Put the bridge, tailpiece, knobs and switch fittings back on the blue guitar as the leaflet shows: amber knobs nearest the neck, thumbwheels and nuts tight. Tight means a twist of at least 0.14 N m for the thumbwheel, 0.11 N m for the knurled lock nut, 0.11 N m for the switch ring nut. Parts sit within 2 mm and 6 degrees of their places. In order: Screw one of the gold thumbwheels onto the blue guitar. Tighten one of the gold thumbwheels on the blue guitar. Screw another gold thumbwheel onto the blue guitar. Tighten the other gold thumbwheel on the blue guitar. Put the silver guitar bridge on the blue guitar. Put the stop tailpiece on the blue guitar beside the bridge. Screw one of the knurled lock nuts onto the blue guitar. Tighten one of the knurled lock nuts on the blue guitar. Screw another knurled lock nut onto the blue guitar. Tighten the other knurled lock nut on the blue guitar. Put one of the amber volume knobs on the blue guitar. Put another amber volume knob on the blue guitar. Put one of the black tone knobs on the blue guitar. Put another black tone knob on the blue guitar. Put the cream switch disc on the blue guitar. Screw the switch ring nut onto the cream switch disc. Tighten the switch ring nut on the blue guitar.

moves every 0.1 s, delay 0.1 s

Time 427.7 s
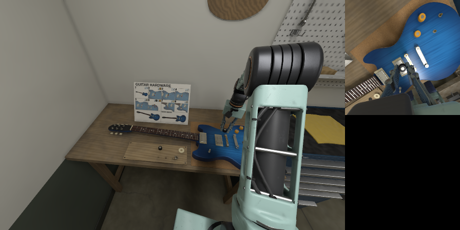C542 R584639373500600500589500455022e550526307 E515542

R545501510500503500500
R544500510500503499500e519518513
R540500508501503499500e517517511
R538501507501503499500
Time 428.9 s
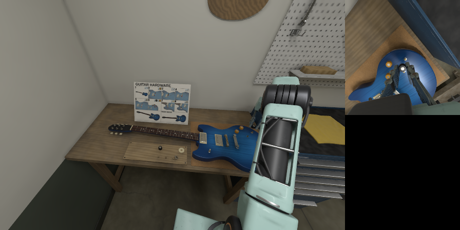C542 R632643383500600501583501445022e577553319 E515542

R503524500
R499515500
R499505500
hold
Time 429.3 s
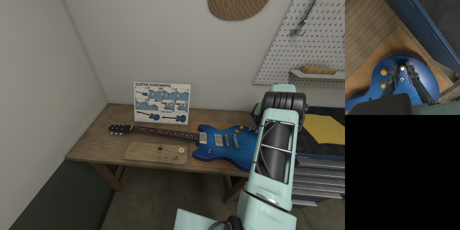C542 R634651383500600501583500445022e578556320 E515542

hold
hold
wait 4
R500501499
hold
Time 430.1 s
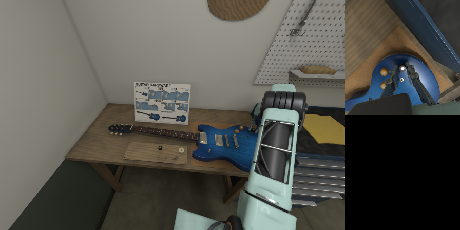C542 R634651383500600501583500445022e578555320 E515542

R500501498
R500501498
hold
R500501500
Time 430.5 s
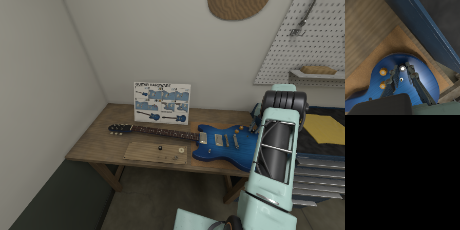C542 R634652383500600501583500445022e578555320 E515542

hold
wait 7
R500500499
hold
hold
